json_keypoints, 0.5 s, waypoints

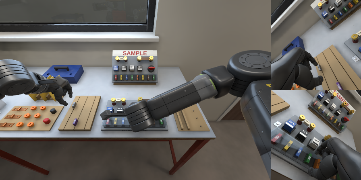R 388 7 54, 1 0 -100, 100 0 1, 26, tips 15 20 124, 15 75 125, 6 45 62, -10 43 56, -22 42 51. L 439 302 143, 0 0 -100, -100 0 0, 19, tips 15 -23 124, 15 -71 126, 6 -43 74, -10 -40 66, -21 -39 59. Base. Head 0 40. Camera 103 2 512, 73 0 -68, 0 -100 0
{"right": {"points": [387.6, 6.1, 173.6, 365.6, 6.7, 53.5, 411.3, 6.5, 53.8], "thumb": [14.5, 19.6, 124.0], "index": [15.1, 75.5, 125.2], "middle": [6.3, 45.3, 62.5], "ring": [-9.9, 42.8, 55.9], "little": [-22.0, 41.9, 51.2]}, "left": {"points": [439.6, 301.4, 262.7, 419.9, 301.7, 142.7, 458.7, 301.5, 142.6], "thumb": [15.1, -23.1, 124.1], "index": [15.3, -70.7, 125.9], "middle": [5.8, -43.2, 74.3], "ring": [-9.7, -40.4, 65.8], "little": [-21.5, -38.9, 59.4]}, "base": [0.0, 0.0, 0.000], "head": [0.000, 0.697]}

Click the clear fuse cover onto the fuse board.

{"right": {"points": [389.0, -24.8, 232.7, 361.6, -24.6, 112.8, 415.4, -24.8, 112.6], "thumb": [14.8, 12.2, 124.0], "index": [15.0, 81.4, 125.3], "middle": [6.3, 44.3, 66.0], "ring": [-9.9, 40.8, 57.9], "little": [-22.1, 41.4, 53.1]}, "left": {"points": [439.8, 300.8, 262.6, 419.6, 301.4, 142.6, 459.2, 301.9, 142.5], "thumb": [15.0, -23.1, 124.9], "index": [15.1, -70.2, 125.9], "middle": [5.7, -43.3, 74.6], "ring": [-9.8, -40.4, 65.9], "little": [-21.0, -39.2, 59.5]}, "base": [0.2, 0.1, 0.000]}
